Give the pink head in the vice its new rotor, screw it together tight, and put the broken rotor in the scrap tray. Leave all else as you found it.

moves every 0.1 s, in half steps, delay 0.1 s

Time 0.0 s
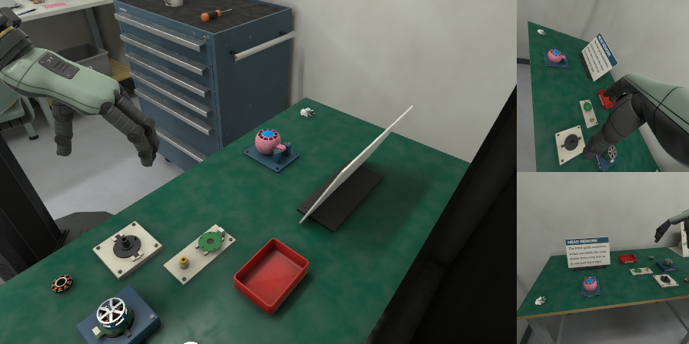C541 R437579356502600499600498503115t519487648i527625649m505626650r484626645e370583398

hold
B504500496
B516500487
B530499475
R508504497 B540499466
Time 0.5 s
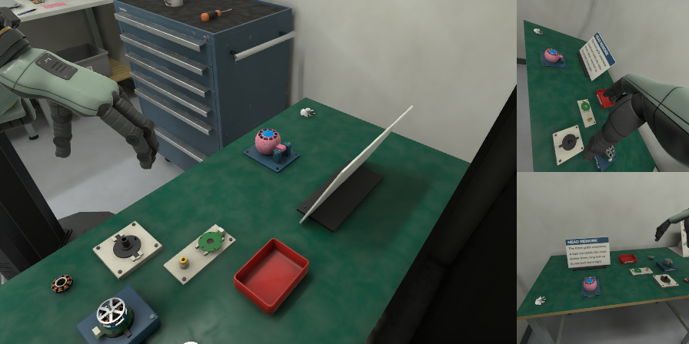C541 R437579354503600499600497501115t519487648i527625649m505626650r484626645e372583397

B545499463
B545498462
B539499466
B529499477
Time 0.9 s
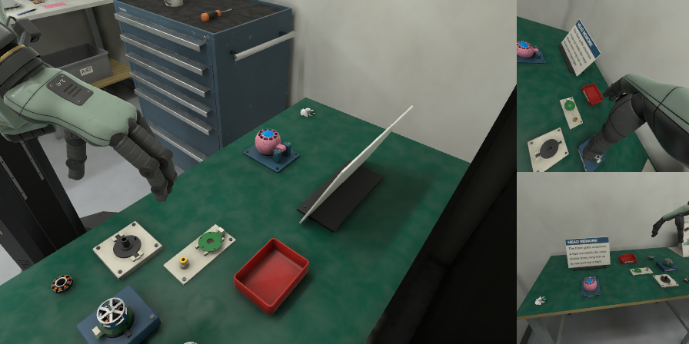C541 R448580338502600499599498489115t519487648i527625649m505626650r484626645e385583390

B515500488
R497498504
hold
hold
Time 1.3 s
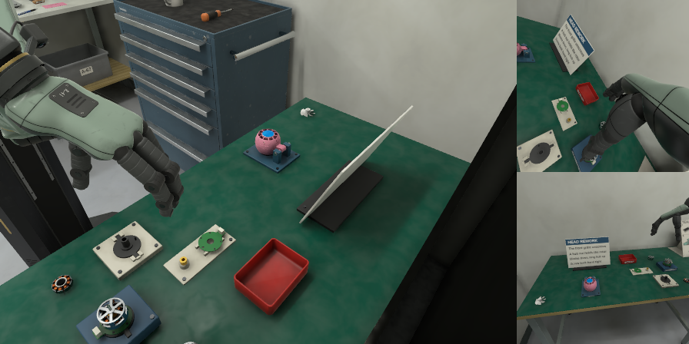C541 R450580334502600499599498486115t519487648i527625649m505626650r484626645e391583387

hold
hold
hold
hold
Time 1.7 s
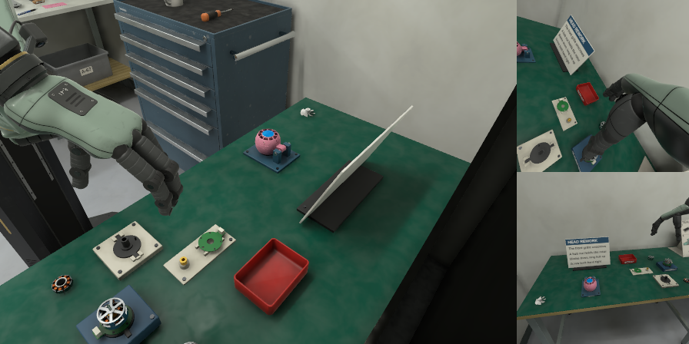C541 R450580334502600499599498486115t519487648i527625649m505626650r484626645e391583387

hold
hold
Ri501500500m501500500r500485501
Ri502500500m502500500r500454492
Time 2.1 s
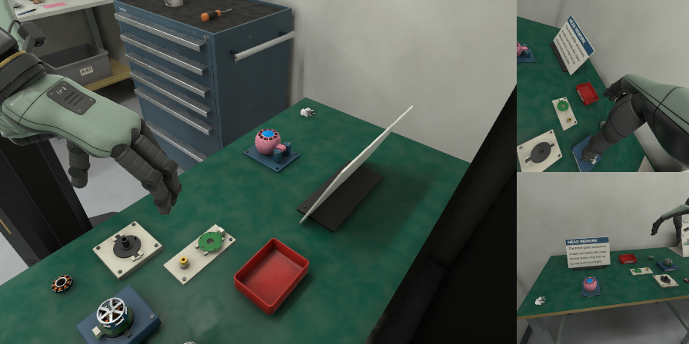C541 R450579334502600499599498486115t519487648i527625649m505626650r484625646e391583387

Ri503500500m502500500r502429461
Rm502500500r503443442
Rr503475451
hold
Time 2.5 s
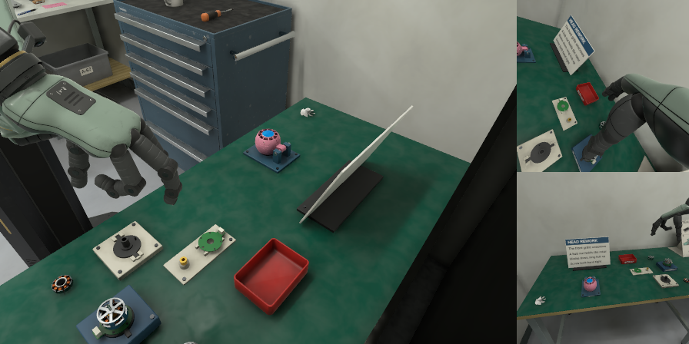C541 R450579334502600499599498486115t519487647i530625649m508626650r486548597e391583387

Rr500499492
Rt500501500i500498501m500499500r500501495
R506502512t500504501i500493501m500496500
R517506532t500507501i500490501m500493500r500501498
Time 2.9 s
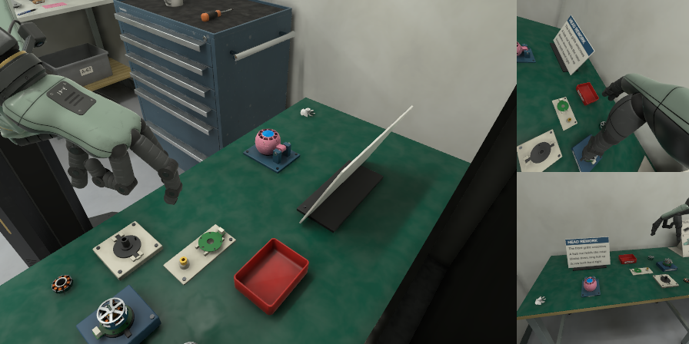C541 R450579334502600499599498486115t520488648i530624650m508625650r487548581e391583387

R528510549t500508501i500490500m500490500
R534512561t500506500i500497499m500490500
R542514575t500505500i500497500m500495500
R546516589t500504500m500496500
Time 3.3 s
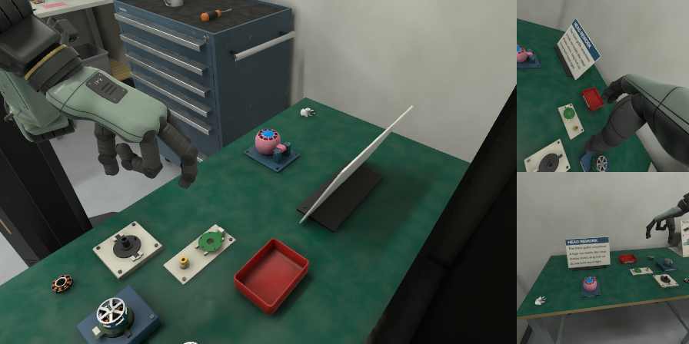C541 R457582346502600499599498486097t520497649i530613650m508613650r487549580e393586394

R552518595t500505501i500497500
R554520600t500501500i500501500m500499500
R554520600t500502500i501500500m500498500
R554520600t500513501i500495501m500493500r500500497
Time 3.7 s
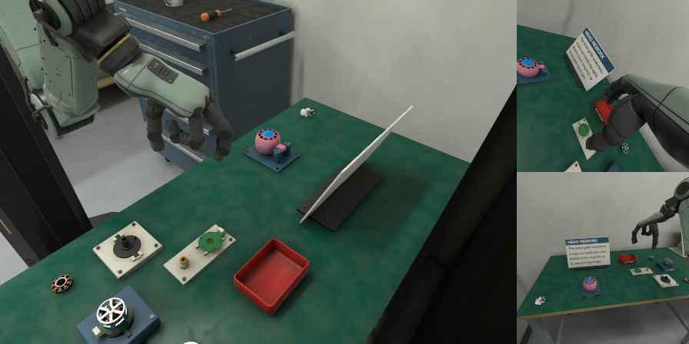C541 R467585365502600499599498486090t520501649i530611650m508611650r487549580e395590407

R554518600t499500500i500499500m501500500r500499500
R553520601t500497499m500502500r500500501
R553520601m500504500
R553520601
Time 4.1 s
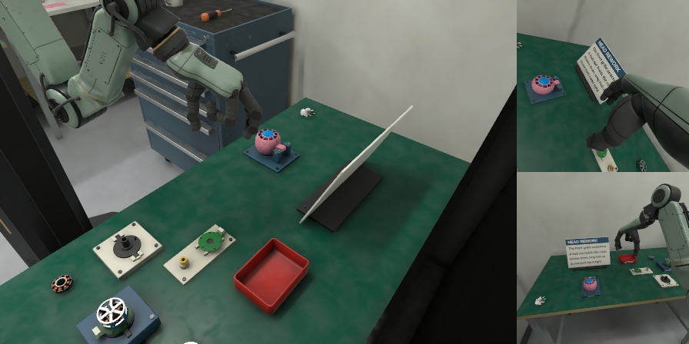C541 R479590388502600499599498485086t519504649i531610650m508609650r487548579e397593418

R554522600t500499500
R554522598
R552530595
R547540586
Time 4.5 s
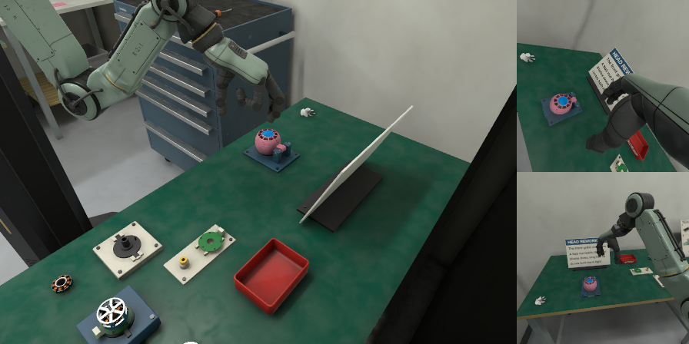C541 R493596413501600498599498486090t519501649i531610650m508611650r487549580e399593427

R539548570
R531552556
R525550543
R519546533
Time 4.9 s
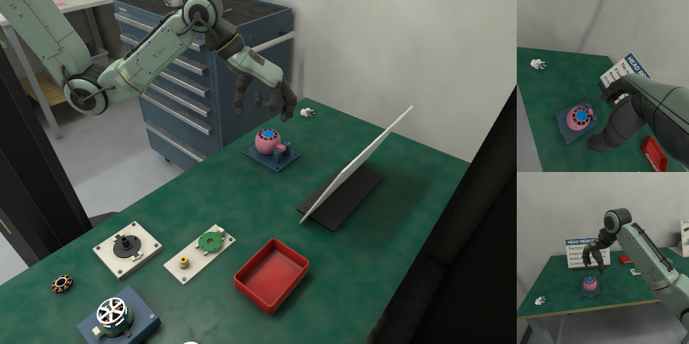C541 R501606428501600499599499486090t519501649i531610650m508611650r487549580e399594434

R514540522
R508532516
R505518509
hold
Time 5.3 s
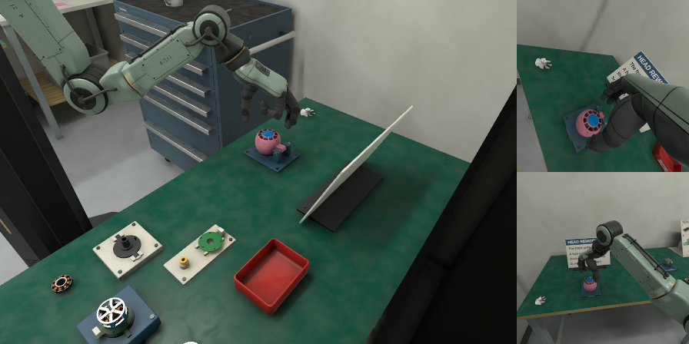C541 R504615433502600499599498486090t519501649i531610650m508611650r487549580e397594436

hold
R499506498500530500500t500501500i500501500m500499500
R499514498500562500500t500505500i500497500m500496500
R499518498500572500500m500495500
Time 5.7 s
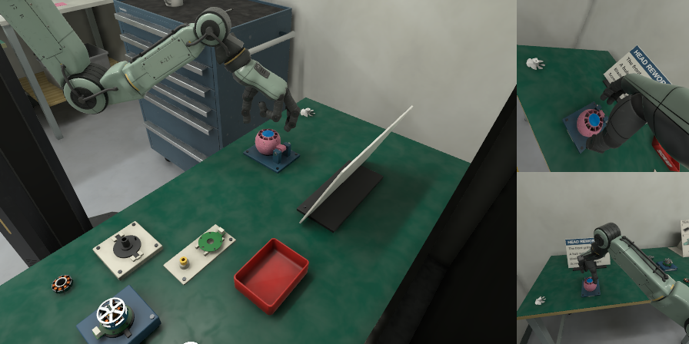C541 R503616433501600499595498470089t519502649i531611650m508610650r487549580e397594436

R499518498500572500500t500505500i500496500m500495500
R499518498498574501500t500503500i500496500m500496500
R499518498498576501500i500496500m500498500
R502518499498576501500t500507500i500498500m500497500r500500499
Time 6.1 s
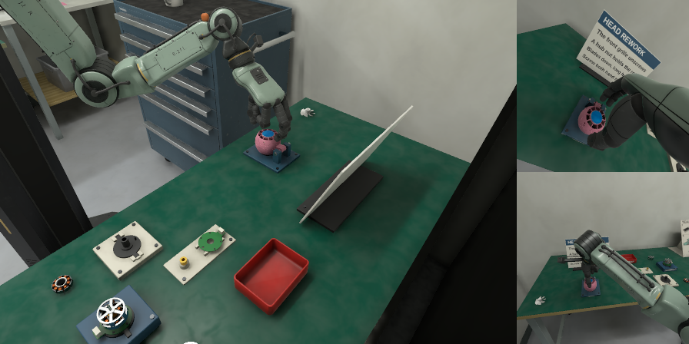C541 R503620434501600499564498423078t520508649i531605650m508604650r487549580e401593441

R502518499498578501500t500501500m500499500r500500499
R500516500498570501500r500499500
R499514498498550501500m500501500r500500501
R499510498498528501500
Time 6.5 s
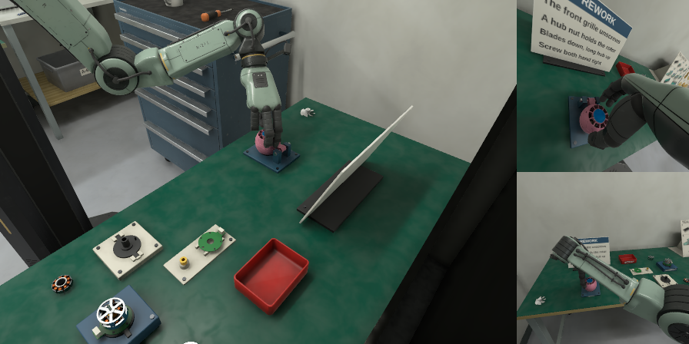C541 R503624435500600498515498401075t520509649i531604650m508603650r487548580e412587446

hold
hold
R500500500
hold
R503502501t500504500i500498500m500496500
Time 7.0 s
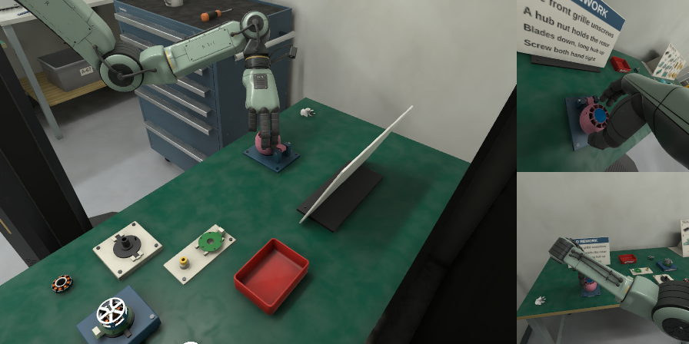C541 R503625435499600497507497400076t520509649i531604650m508603650r487548580e415585447

R505502502t500505500i500496500m500495500
R507502501t500505500m500495500
Rt500505500i500496500m500495500
Rt500504500i500496500m500495500
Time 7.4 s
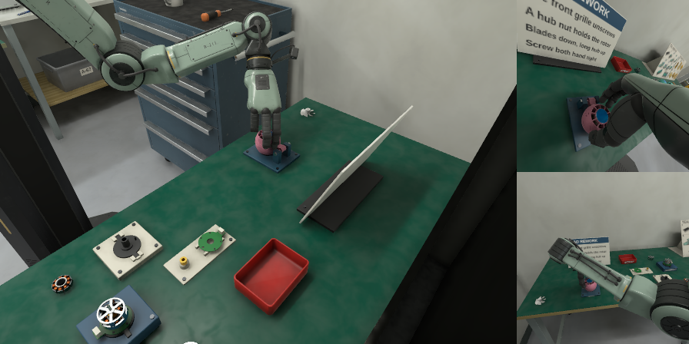C541 R504626435499600497508497400066t520514649i531600650m508598650r487548580e416585447

Rt500504500i500496500m500495500
Rt500499500i500495500m500495500
Ri500495500m500495500
Ri500495500m500500499
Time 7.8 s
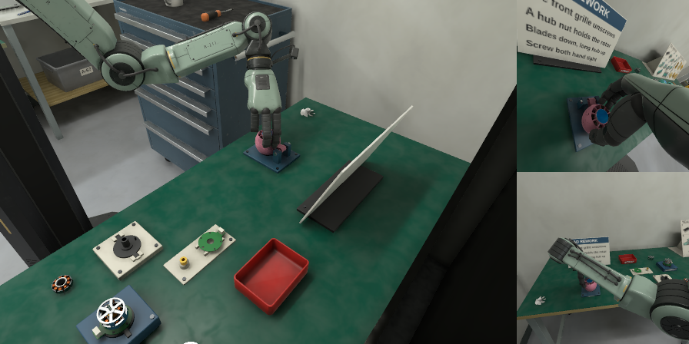C541 R504625435499600497508497400059t520515649i530594650m508593650r487548580e416585447

Ri500494500m500501500
R498500501502492499500t500502500i500499500m500498500
R498500501500478500500t500512499i500495499m500493499r500500498
R501500502500458500500t501522497i499489498m500488497r500500496
R501500502500436500500t501528495i499485497m500486496
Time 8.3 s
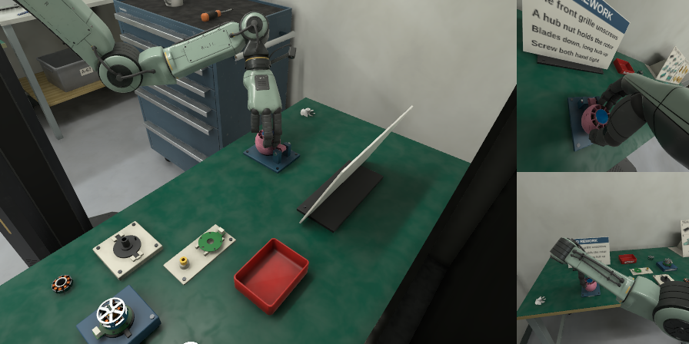C541 R503625435500600497515497401056t520517649i531592650m508592650r487549580e414586447

R501500502500424500500m500486496r500500496
R501500502502422499500t499528494i499484497m500484495r500500497
R500500500502422499500m500484496r500500497
R500500500502426499500r500500497
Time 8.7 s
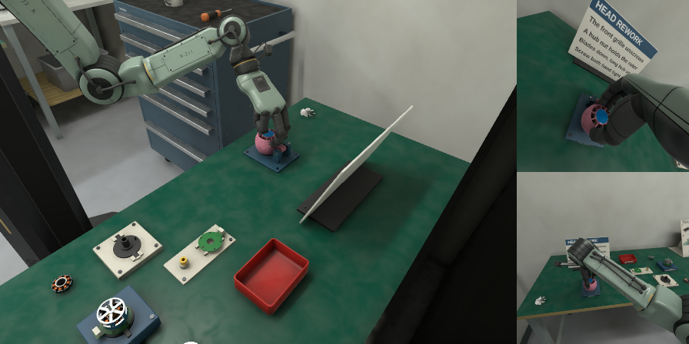C541 R504625434500600498564498423053t520519648i531591650m508591650r487549575e402592442

R498502501502432499500r500501497
R498502501502434499500r500501497
R500502500500434500500
R500502500500436500500r500501497
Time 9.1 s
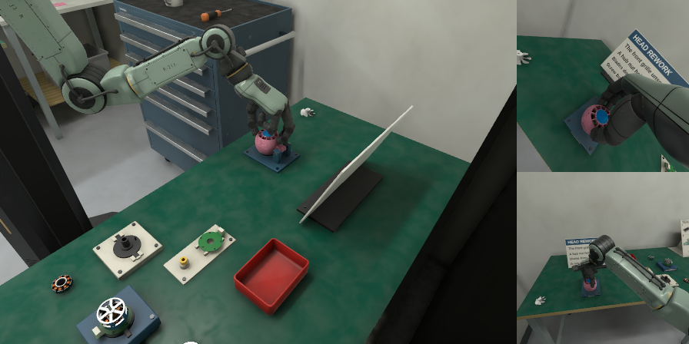C541 R504625433502600498595498468052t519519648i531590650m508591650r487549571e395595437

R499502498502436499500
R499502498503436501500
R499502498501436502500t503528494r500501499
R500502500500434500500
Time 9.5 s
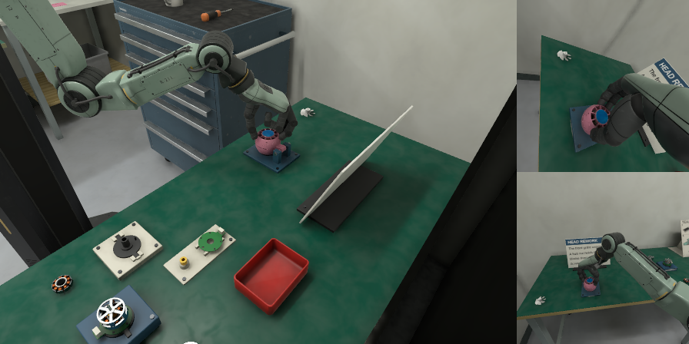C541 R505625433503600499598498518052t519519648i531590650m508591650r487550568e396595433

R500502500500430500500
R499502498501428502500
R499502498501426502500
R499502498501422502500
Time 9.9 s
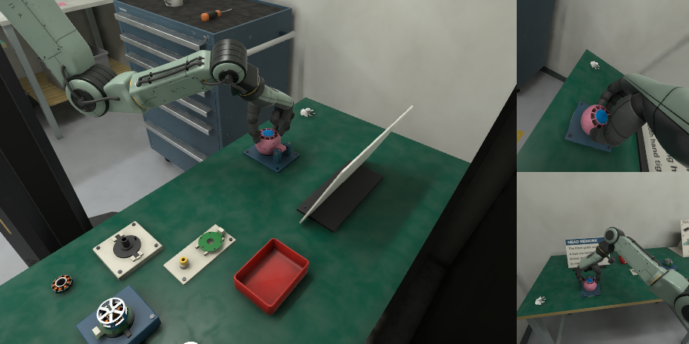C541 R506625433503600500575497566052t520519648i531590650m508591650r487551567e405591428

R499502498501418502500
R501502497499416503500
R501502497499416503500
R499502498499436503500
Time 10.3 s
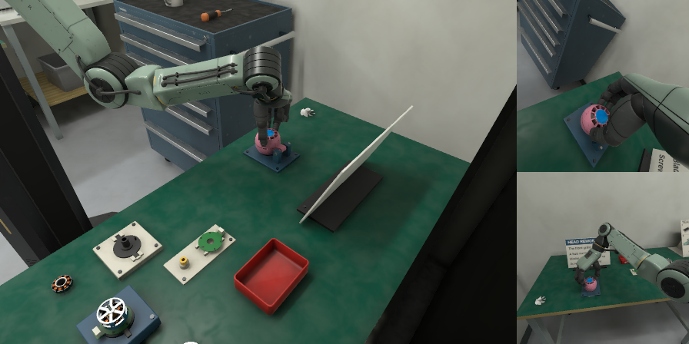C541 R507625433503600502522498597052t521519648i532590650m508591650r487551567e421581423

R500502500499470503500
hold
hold
R501502497t500521497i498489499m500488497
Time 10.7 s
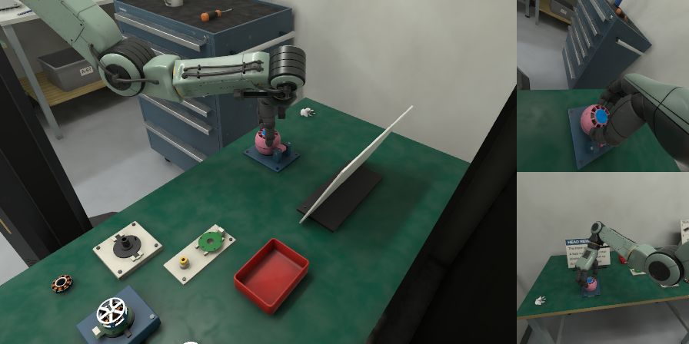C541 R508624434501600503492497600052t521519648i532590650m508590650r487551567e429575422

Rt500507499i499496499m500496499
Rt500499500i500500499m500501500
R502502499500498500500i500500499
Rt500499500i500500501m500501500
R500500500i500500501m500501500
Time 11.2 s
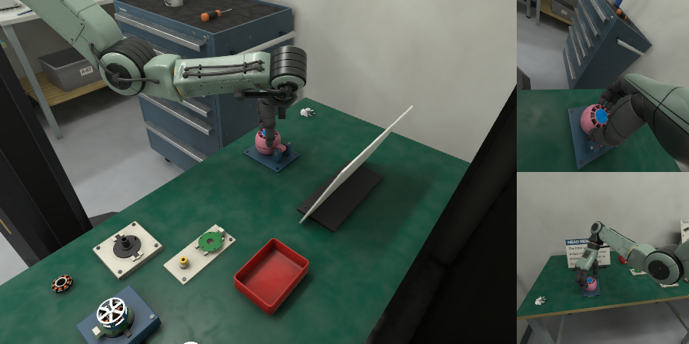C541 R508625434501600503492497600056t522517648i532592649m508592650r487551567e430574422

Rt500497500i500502500m500503500
Rt499494500i499507500m500507500r500499504
R500500500500518500500i499509499m500507499r500497507
R500500500500540500500t499498500i499506500r500497508
R500500500500562500500t499500500i500501500r500499507
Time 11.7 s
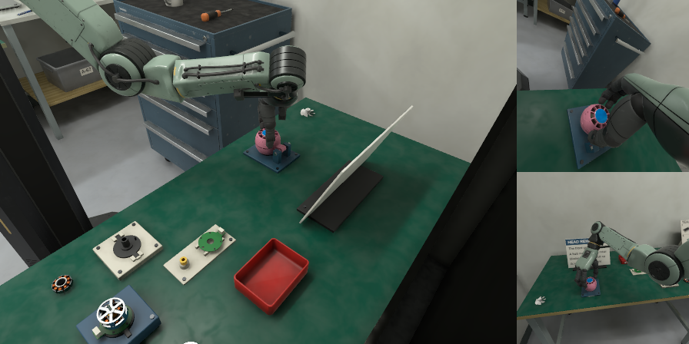C541 R508625434501600502497498600068t521512648i531599650m508599650r487550571e428575422

R500500500500578500500r500500505
R497502499500584500500
R498502501500582500500
R501502502499578498500r500500501
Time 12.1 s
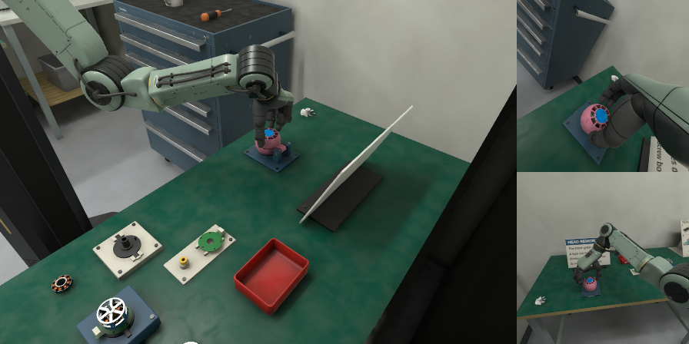C541 R507625432501600502551498586069t520512648i531600650m508600649r487548579e414586424

R500502500499574498500
R500502500499572498500
R501500502499570498500
R501500502499568498500
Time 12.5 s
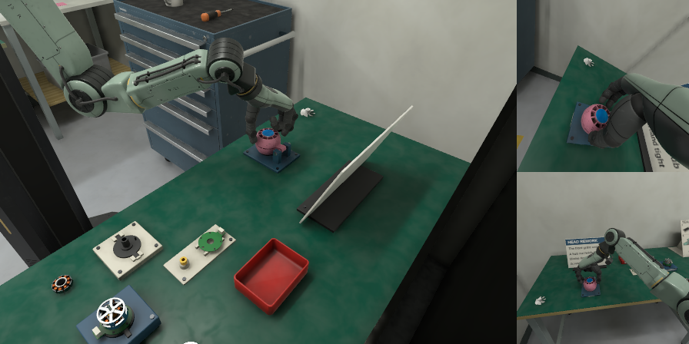C541 R506625432502600501590498544069t520512648i531600650m508600649r487548580e400593430

R500502500497568499500
R500502500498566501500
R500502500498564501500
R502500499497564499500
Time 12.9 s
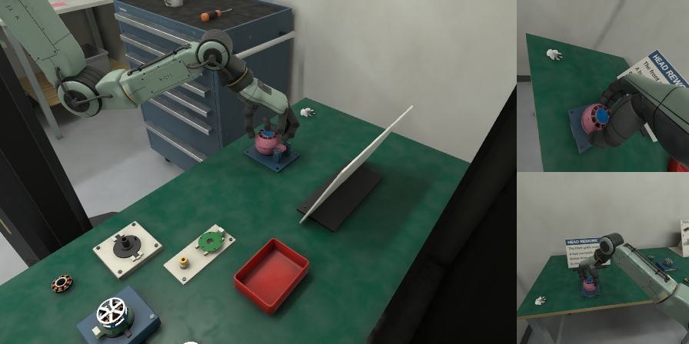C541 R505625433502600500600498492069t520512648i531600650m508600649r487548580e394595435

R501500502497554499500
R501500502498528501500
R500500500498508501500
hold
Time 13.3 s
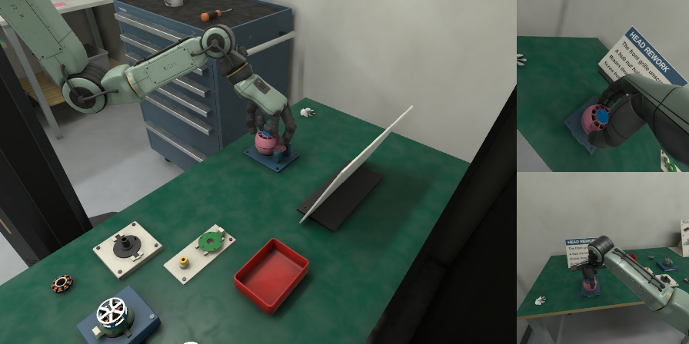C541 R504625433502600499590498457069t520512648i531600650m508600649r487548580e395595438

hold
Rt499504500i500497500m500498500
Rt499506500i500495500m500495500
Rt500505500i500495500
